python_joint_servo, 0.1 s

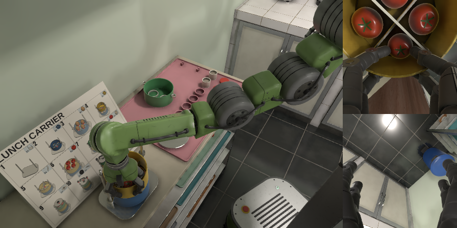R joints 32 -25 80 56 123 144 26, 409 -397 201, 0 0 -100, 42 91 0, 126, tips 18 -74 147, 18 74 147, -18 74 147, -18 -74 147. L joints 74 32 28 32 142 116 133, 235 723 121, -1 -5 -100, -42 -91 5, 28, tips 19 22 147, 18 -22 147, -18 -24 147, -18 22 146. Torso joints 831. Base. Camera -171 815 859, 59 -37 -72, -53 -85 0
right.servo_j([0.552, -0.440, 1.397, 0.979, 2.149, 2.515, 0.461])
right.gripper.move(0.126)
right.move_thumb(0.018, -0.074, 0.147)
right.move_index(0.018, 0.074, 0.147)
right.move_middle(-0.018, 0.074, 0.147)
right.move_ring(-0.018, -0.074, 0.147)
left.servo_j([1.289, 0.556, 0.488, 0.556, 2.476, 2.019, 2.317])
left.gripper.move(0.028)
left.move_thumb(0.019, 0.022, 0.147)
left.move_index(0.018, -0.022, 0.147)
left.move_middle(-0.018, -0.024, 0.147)
left.move_ring(-0.018, 0.022, 0.146)
torso.move(0.831)
base.move(0.000, 0.000, 0.000)

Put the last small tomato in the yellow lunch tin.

left.gripper.move(0.027)
left.move_thumb(0.018, 0.020, 0.147)
left.move_index(0.018, -0.021, 0.147)
left.move_middle(-0.018, -0.022, 0.147)
left.move_ring(-0.018, 0.021, 0.147)
